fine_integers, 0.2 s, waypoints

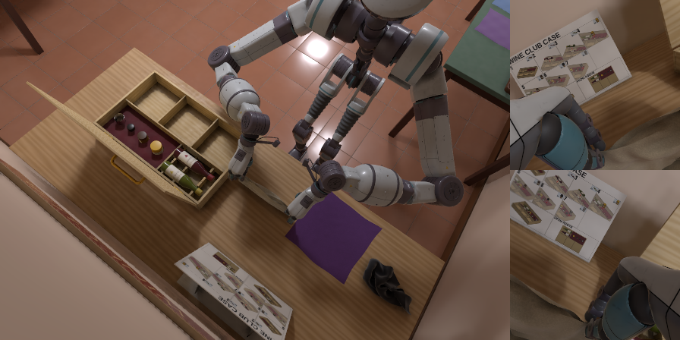R 716 -106 951, 0 8 -100, 100 -1 0, 0, tips 21 45 155, 30 63 155, 5 62 155. L 716 140 952, 1 -10 -99, -100 1 -1, 0, tips 21 -46 153, 31 -63 155, 6 -64 154. Base. Camera 1156 166 2197, -36 -18 -91, -59 80 8
71587,-10577,95139,-21965,-21655,-868,0,2082,4479,15473,2999,6334,15511,510,6197,15521,71583,13981,95239,21642,-21799,1197,0,2135,-4574,15348,3082,-6346,15490,636,-6393,15404,0,0,0

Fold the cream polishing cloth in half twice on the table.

69166,-10529,97228,-21945,-21645,-822,88,2304,6385,14882,2912,5298,15163,595,5743,15328,69245,14068,97247,21702,-21870,925,0,2299,-5911,14982,2977,-5381,15190,660,-5984,15206,-1,16,-1
